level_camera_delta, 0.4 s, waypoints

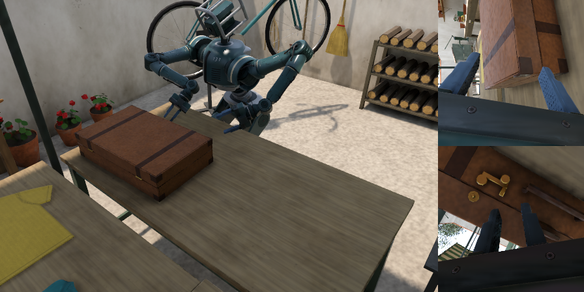R -284 914 1615, -61 56 -56, 77 58 -25, 27. L -4 832 1403, -93 36 -8, 36 93 2, 80. Base. Camera 1013, -1 56 83, 100 2 0

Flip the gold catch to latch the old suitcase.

R491504505487517481500 L500500500500500500500 B500500500
